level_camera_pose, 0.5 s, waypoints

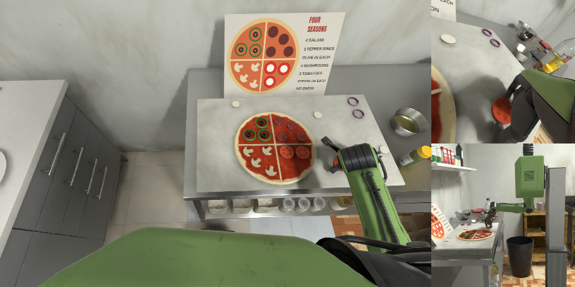R 422 663 273, 0 100 0, 85 0 53, 34, tips 15 13 112, 15 81 113, 6 43 74, -10 40 66. Camera 1623, 0 88 47, 100 0 0
R605666318500600500585500553034t500500500i500500500m500500500r500500500

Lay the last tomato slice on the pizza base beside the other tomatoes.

R605667318500600500584500555029t500504498i500495497m500500499r500500499
